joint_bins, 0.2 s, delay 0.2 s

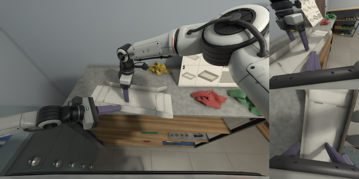R joints 105 -6 -126 63 -56 66 157, 509 35 908, -1 0 -100, -99 17 1, 99. L joints 55 72 -87 133 -127 16 9, 390 84 931, 41 -76 -51, -88 -48 0, 0. Torso joints 386. Base. Head 0 49. Camera 147 0 1352, 66 0 -75, 0 -100 0

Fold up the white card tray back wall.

128 128 128 128 128 128 128 199 132 125 126 124 135 128 123 0 128 128 128 128 128 128
